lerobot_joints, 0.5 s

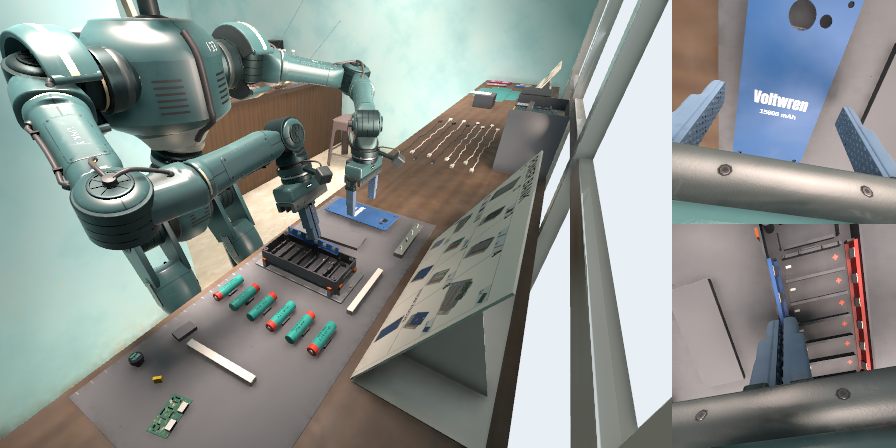R joints 69 18 -84 108 -126 95 86, 424 -5 72, 29 0 -96, 0 -100 0, 2. L joints 76 51 -91 109 -103 81 56, 424 216 43, 0 0 -100, -4 -100 0, 100. Torso joints 430. Base. Camera 754 -465 462, -43 72 -54, 85 52 2
{"right_j1.pos": 69.4, "right_j2.pos": 17.6, "right_j3.pos": -83.9, "right_j4.pos": 107.6, "right_j5.pos": -126.0, "right_j6.pos": 94.7, "right_j7.pos": 86.4, "right_grip.pos": 2, "left_j1.pos": 75.9, "left_j2.pos": 51.2, "left_j3.pos": -91.4, "left_j4.pos": 108.7, "left_j5.pos": -102.5, "left_j6.pos": 81.3, "left_j7.pos": 56.5, "left_grip.pos": 91, "t1.pos": 430.0, "forward.pos": 0.0, "left.pos": 0.0, "turn_left.pos": 0.0}

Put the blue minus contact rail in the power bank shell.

{"right_j1.pos": 68.6, "right_j2.pos": 17.4, "right_j3.pos": -84.7, "right_j4.pos": 106.1, "right_j5.pos": -127.2, "right_j6.pos": 93.2, "right_j7.pos": 85.7, "right_grip.pos": 0, "left_j1.pos": 75.9, "left_j2.pos": 51.2, "left_j3.pos": -91.4, "left_j4.pos": 108.7, "left_j5.pos": -102.5, "left_j6.pos": 81.3, "left_j7.pos": 56.5, "left_grip.pos": 91, "t1.pos": 430.0, "forward.pos": -0.2, "left.pos": -0.1, "turn_left.pos": 0.0}
